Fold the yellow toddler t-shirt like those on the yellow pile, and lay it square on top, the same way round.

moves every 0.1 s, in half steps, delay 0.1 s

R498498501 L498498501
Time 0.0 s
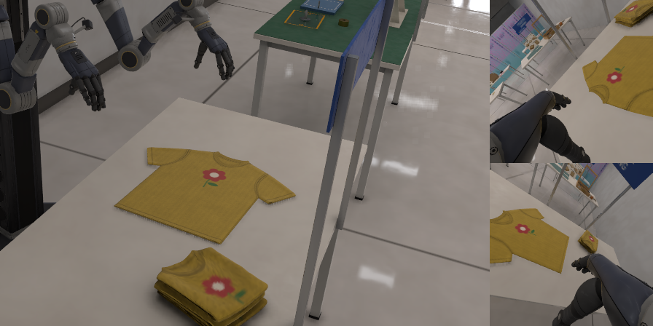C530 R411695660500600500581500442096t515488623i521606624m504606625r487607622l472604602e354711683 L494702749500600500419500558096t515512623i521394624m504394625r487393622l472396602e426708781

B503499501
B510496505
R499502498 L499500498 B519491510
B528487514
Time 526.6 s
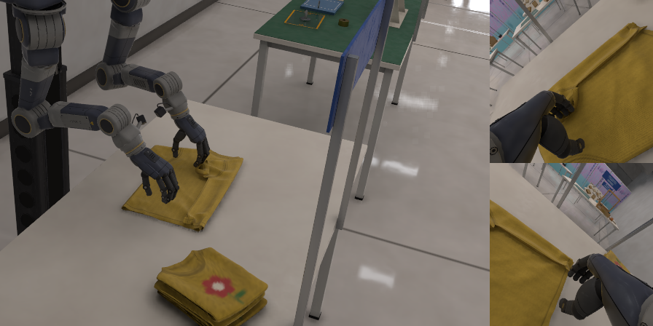C530 R466742621506600497595493470044t515517624i521576625m504577626r488577621l472579609e372714663 L481751688486599503406486530056t515488624i521418626m504417625r487417622l472415609e412715751

R457508517503500505500 L470500512
R459510516502500504500 L472498511
R461510515500500504500 L475496512499500498500
R462510514 L475494512498500496500
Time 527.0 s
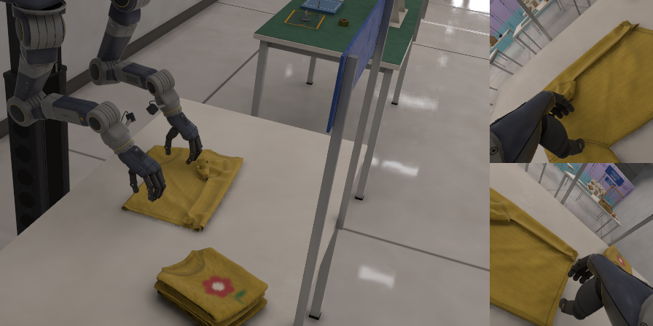C530 R457744624502600498595497470044t515517624i521576625m504577626r488577621l472579609e367710671 L475751690487599503406486530056t515488624i521418626m504417625r487417622l472415609e406713754

R467510514501500502500e470482517 L477490511500500496500
R470512512502500504500 L478484511500500496500
R474510511 L479480508498500496500
R478506506e478488506 L481480507498500496500
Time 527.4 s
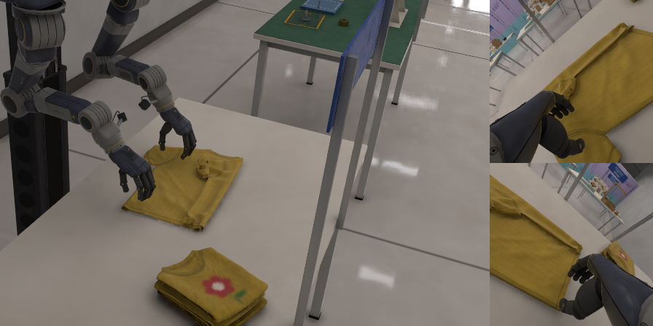C530 R451746627501600499595499470044t515517624i521576625m504577626r488577621l472579609e361706675 L470747693490599502405490530056t515488624i521418626m504417625r487417622l472415609e400710758

R488504503 L489488505
hold
hold
hold
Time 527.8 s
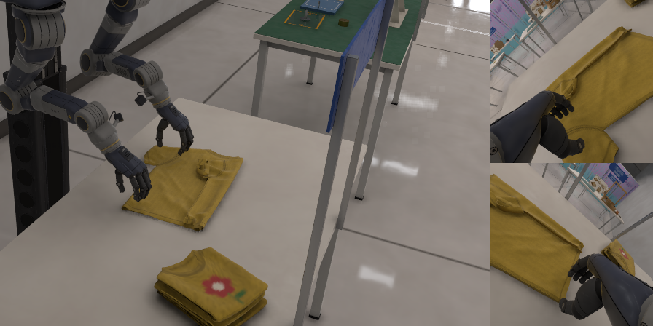C530 R449747627501600499595499470044t515517624i521576625m504577626r488577621l472579609e359705675 L469746693491600502405491530056t515488624i521418626m504417625r487417622l472415609e399709759

hold
hold
R500500500
L499500498
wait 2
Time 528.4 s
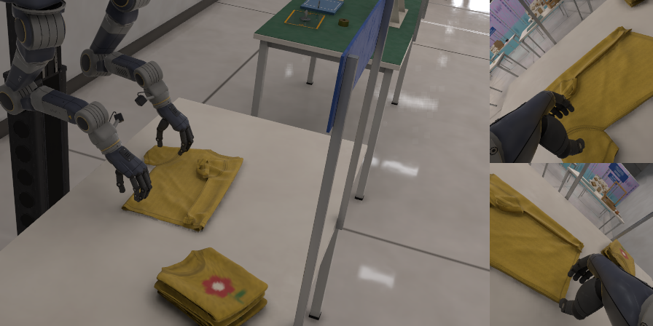C530 R449747627501600499595499470044t515517624i521576625m504577626r488577621l472579609e359705675 L469746693491600502405491530056t515488624i521418626m504417625r487417622l472415609e399709759

hold
L538496490498500501500
L575494481495500503500
L585496478495500504500
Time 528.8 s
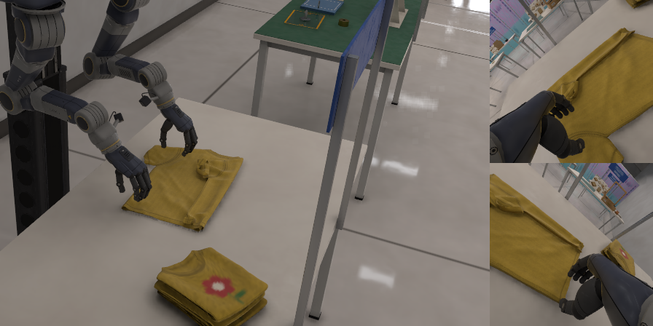C530 R449747627501600499595499470044t515517624i521576625m504577626r488577621l472579609e359705675 L477745691490599500405490530056t515488624i521418626m504417625r487417622l472415609e406713754

L577496480495500504500
L567496483495500504500
L556496486495500504500
L539498490495500504500
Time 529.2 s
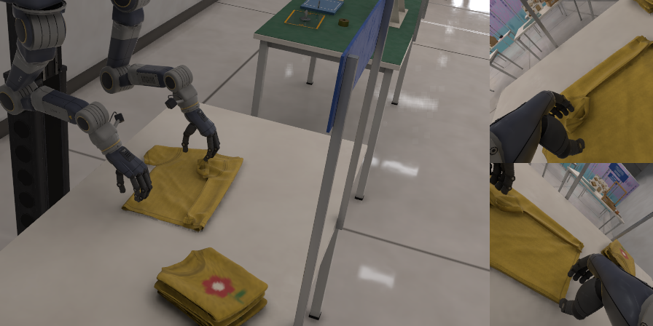C530 R450747627501600499595499470044t515517624i521576625m504577626r488577621l472579609e359705675 L492745686485599497406487531056t515488624i521418626m504417625r487417622l472415609e421717746

L528500493495500503500
L516506497496500502500
L508512498
L504518498
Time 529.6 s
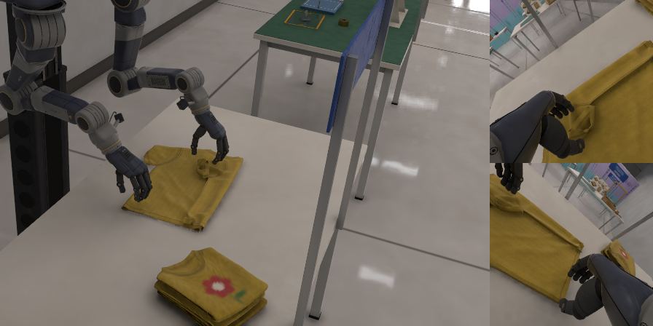C530 R450747627500600499595499470044t515517624i521576625m504577626r488577621l472579609e359705675 L497747685483598495406486531056t515488624i521418626m504417625r487417622l472415609e424717744

L504522498
L502522499
L500518500
L495510503
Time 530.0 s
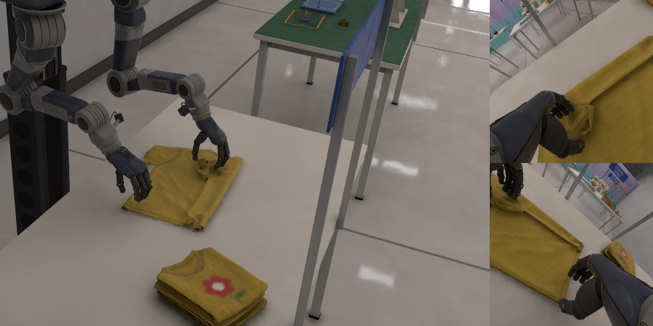C530 R449747627500600499595499470044t515517624i521576625m504577626r488577621l472579609e359705675 L498751684483598495406486531056t515488624i521418626m504417625r487417622l472415609e424717744

L488504503
L483500506
L477500507
L475500508
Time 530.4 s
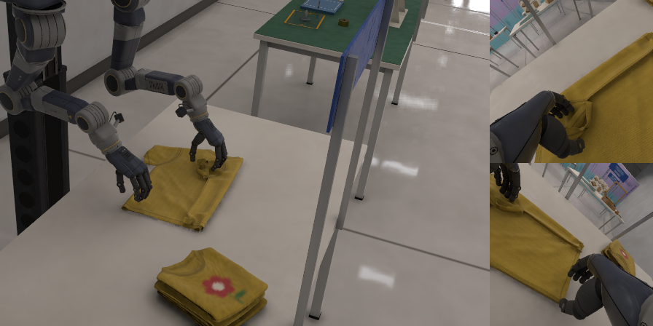C530 R449747627500600499595499470044t515517624i521576625m504577626r488577621l472579609e359705675 L494752685483598495406486531056t515488624i521418626m504417625r487417622l472415609e420717746

L475500508
L475500508
L476498505
L474500506
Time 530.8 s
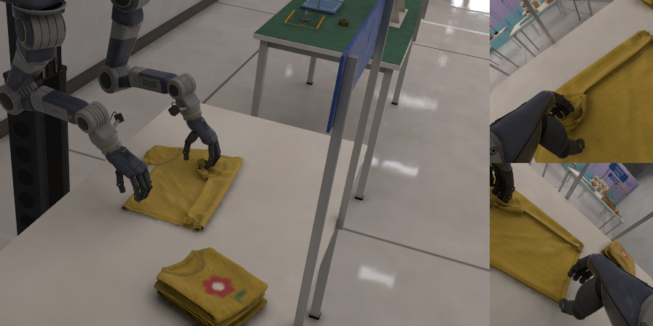C530 R449747627501600499595499470044t515517624i521576625m504577626r488577621l472579609e359705675 L489752687484598495406486531056t515488624i521418626m504417625r487417622l472415609e415716748

L474500506
L474500506
L474500506
L476500505
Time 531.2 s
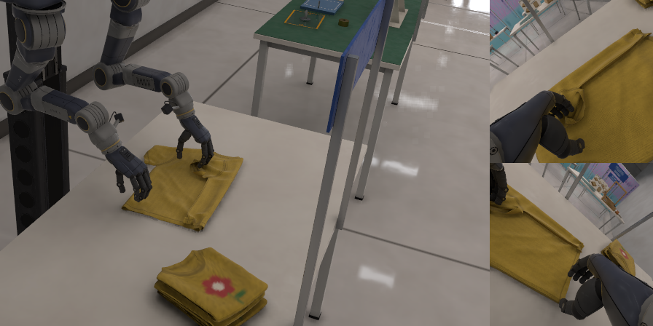C530 R449747627501600499595499470044t515517624i521576625m504577626r488577621l472579609e359705675 L484752688483598495406486531056t515488624i521418626m504417625r487417622l472415609e410714750

L478500506
L477502507
L476502505
L476500505
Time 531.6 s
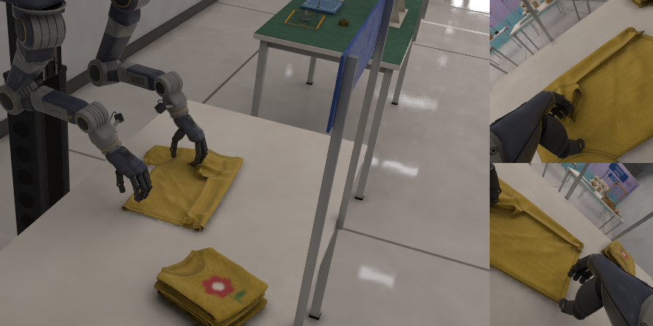C530 R449747627501600499595499470044t515517624i521576625m504577626r488577621l472579609e359705675 L479753690483598495406486531056t515488624i521418626m504417625r487417622l472415609e406713753

L478498506
L477500507
L475500508
L475498508
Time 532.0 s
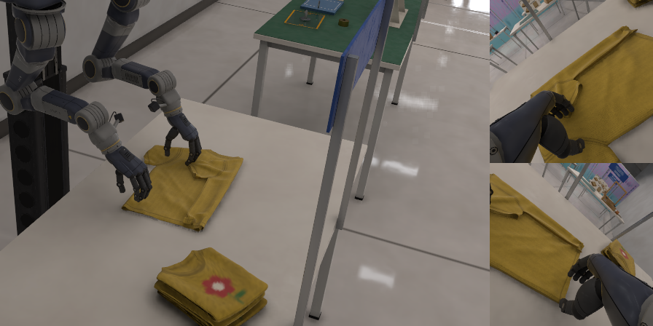C530 R449747627501600499595499470044t515517624i521576625m504577626r488577621l472579609e359705675 L474753691484598495406486531056t515488624i521418626m504417625r487417622l472415609e401711755

L475498508
L477496507501500497500
L475492508502500495500
L473486509502500495500
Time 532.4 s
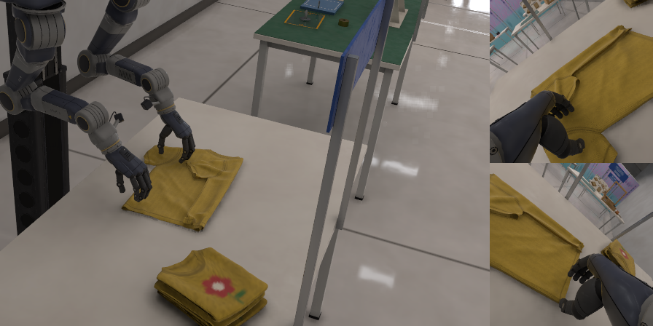C530 R449747627501600499595499470044t515517624i521576625m504577626r488577621l472579609e359705675 L469752693486599495406488531056t515488624i521418626m504417625r487417622l472415609e396708758

L476482510502500495500
L477478511502500495500
L477476511
L486486507501500497500
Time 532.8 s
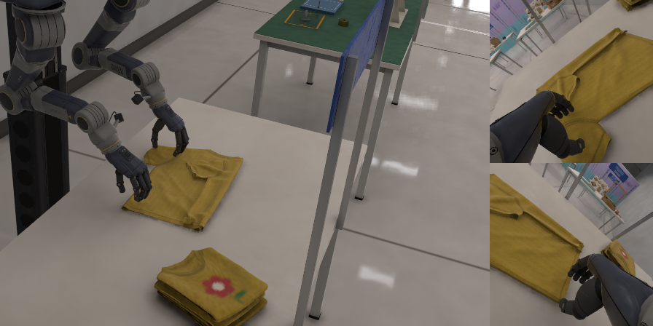C530 R449747627501600499595499470044t515517624i521576625m504577626r488577621l472579609e359705675 L464747696489599496405491531056t515488624i521418626m504417625r487417622l472415609e391704762

hold
R500500500 L500500500
hold
Rt500502500i500499500m500499500r500499500l500499500 L498500501t500494500i500504500m500504500r500504500l500503500
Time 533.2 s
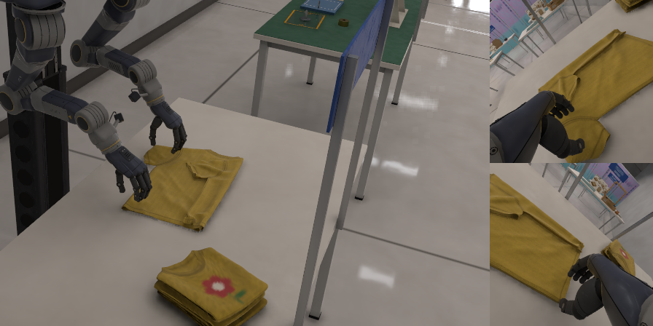C530 R449747627501600499595499470044t515517624i521576625m504577626r488577621l472579609e359705675 L463747696490599497405491531056t515488624i521418626m504417625r487417622l472415609e390703762

R498502501t500501500 L493500504i500505500m500505500r500505500l500504500
R496504502 L487500509501500497500t500494500i500505500r500505500l500504500
R495508504499500498500 L481502511502500495500t499500500i500501500m500501500r500504500l500504500
R495510504 L479502512501500493500t500493499i500504499m500501500
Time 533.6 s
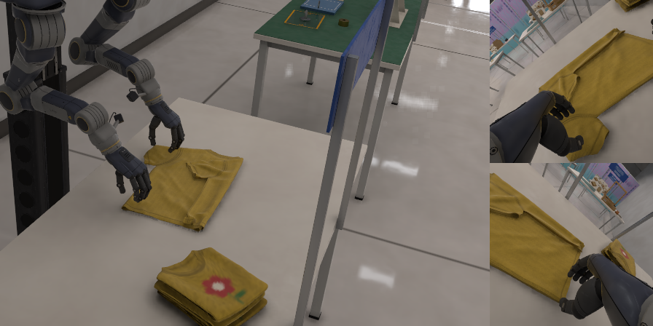C530 R449748628501600499595499470042t515518624i521575625m504576626r488576621l472578609e359705676 L461747697492600497405493531045t515483624i521423626m504422625r487422622l472420609e387701765

R496510502498500496500 L478504513501500493500t500499500i500502500m500503500
R496512502 L478506513501500493500t501493499i500505499m500502500
R496514502501500497500 L479510512501500493500t500502500i500500501m500502500
R498516501501500497500 L481512511501500493500i500499500
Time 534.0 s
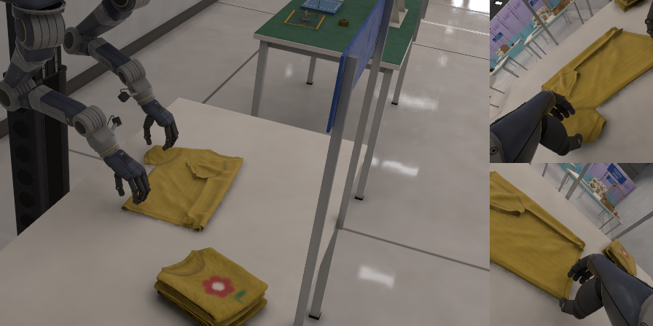C530 R448751628503600498595497470042t515518624i521575625m504576626r488576621l472578609e357703677 L457748700497600498405498531038t515478624i521427625m504424625r487424622l472422610e381694769

R498516501499500498500 L484514508501500493500
R498516501499500498500 L487514506501500493500
R498514501499500498500 L491516504
R500512500 L495520503498500496500
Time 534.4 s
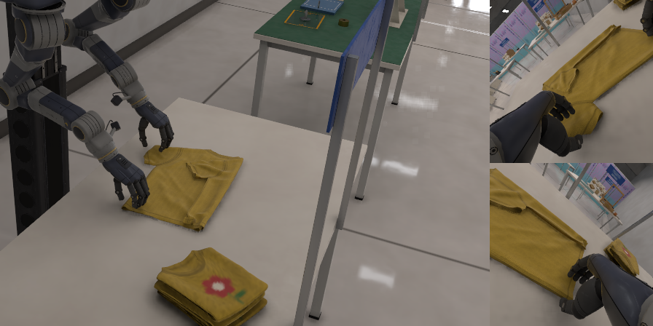C530 R448754628505600498595495470042t515518624i521575625m504576626r488576621l472578609e356703677 L454752702502600498405502531042t515481624i521424625m504425625r487424622l472422610e378690771

R498514501 L496522502
R498512501499500498500 L496520502499500498500
R500508500 L498518501
R499506498 L498514501501500497500
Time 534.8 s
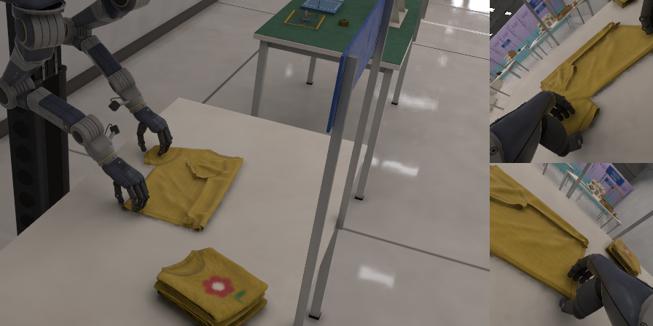C530 R448757628505600497595494470043t516518624i521575625m504576626r488576621l472578609e356702677 L453756702503600497405504531042t515481624i521424625m504425625r487424622l472422610e377689771

L500508500
Rt499501500
R500506500 Lt500500501
hold
Rt499503500i500496500m500495500r500496500l500496500 Lt500497501i500504500m500504500r500505500l500503500
R502506499t499504500i500495500l500495500 L502504499t500496500i500505500r500506500l500504500
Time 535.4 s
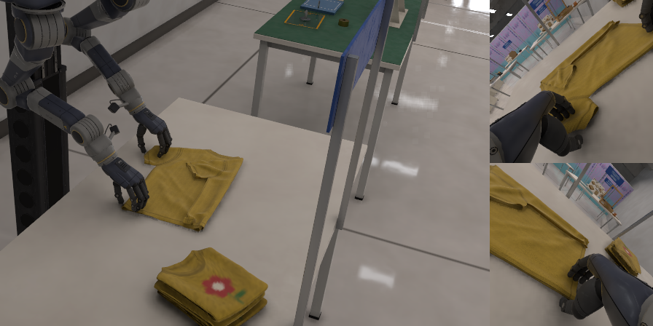C530 R448757628505600497595494470042t516518624i521575625m504576626r488576621l472578609e356702677 L453757702504600498405505531042t515481624i521424625m504425625r487424622l472422610e377689770

R504506498i500495500m500494500r500496500l500495500 L504506498t500495500m500505500r500506500
R505506497t499504500i500496500m500496500r500496500l501496500 L505506497t500494500i500504500m500504500l500504500
R505506497t499505500 L508506498i500503500l500504500
R505506497 L506506499t501497499i500501500m501500500r500503500l500506500
